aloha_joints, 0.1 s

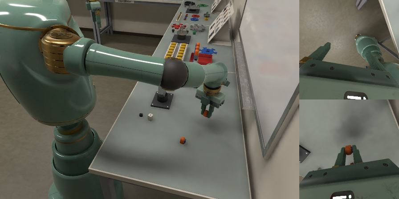R joints 88 38 -107 64 -109 80 -17, 569 -319 88, 0 0 -100, 36 -93 0, 21. L joints -33 80 58 128 151 -142 87, 292 437 304, 0 0 -100, 0 -100 0, 110. Torso joints 367. Base. Camera 45 -850 711, 33 72 -61, 91 -42 0
[-0.582, 1.389, 1.016, 2.240, 2.632, -2.476, 1.512, 1.00, 1.537, 0.659, -1.875, 1.118, -1.896, 1.391, -0.303, 0.19, 0.367, 0.000, 0.000, 0.000]

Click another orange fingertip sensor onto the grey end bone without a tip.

[-0.582, 1.389, 1.017, 2.240, 2.633, -2.477, 1.513, 1.00, 1.564, 0.645, -1.865, 1.147, -1.916, 1.433, -0.111, 0.00, 0.367, 0.000, 0.000, 0.000]
